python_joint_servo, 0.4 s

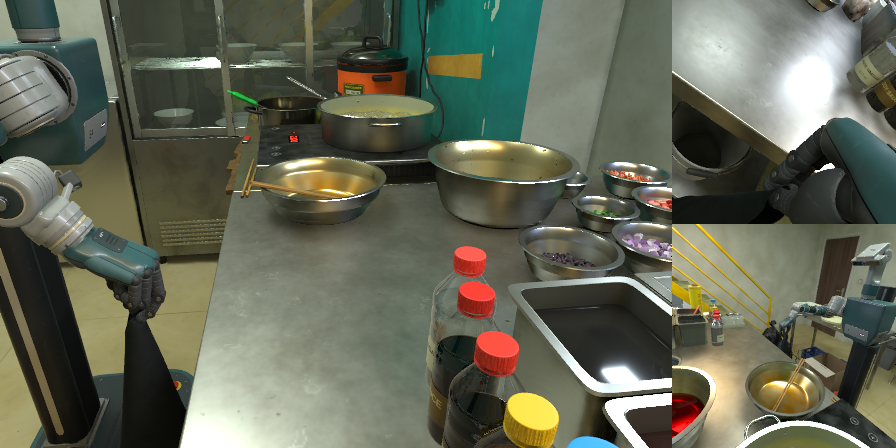R joints 115 140 -114 139 71 -62 2, 261 -393 852, 1 1 -100, 100 0 1, 0, tips 15 43 124, 25 50 126, 6 49 125, -10 43 56, -22 41 51. Torso joints 614. Camera 474 -988 1253, 10 90 -43, 99 -12 0
arm.servo_j([2.000, 2.436, -1.997, 2.429, 1.236, -1.075, 0.039])
arm.gripper.move(0.000)
arm.move_thumb(0.015, 0.043, 0.124)
arm.move_index(0.025, 0.050, 0.126)
arm.move_middle(0.006, 0.049, 0.125)
arm.move_ring(-0.010, 0.043, 0.056)
arm.move_little(-0.022, 0.041, 0.051)
torso.move(0.614)

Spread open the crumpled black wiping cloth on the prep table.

arm.servo_j([2.002, 2.223, -2.187, 2.355, 1.047, -0.931, 0.261])
arm.move_thumb(0.021, 0.081, 0.102)
arm.move_index(0.017, 0.028, 0.115)
arm.move_middle(0.004, 0.032, 0.114)
arm.move_little(-0.021, 0.041, 0.051)
